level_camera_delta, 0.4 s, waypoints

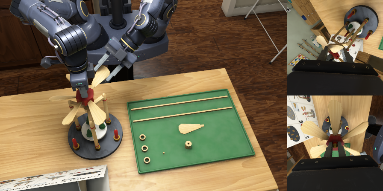R -191 785 599, 1 100 -1, -16 1 99, 17. L -138 804 696, -67 58 -47, 74 57 -35, 45. Base. Camera 1082, 0 80 60, 100 -1 0

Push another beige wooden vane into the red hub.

R500500500500500500483 L497499498500500501490
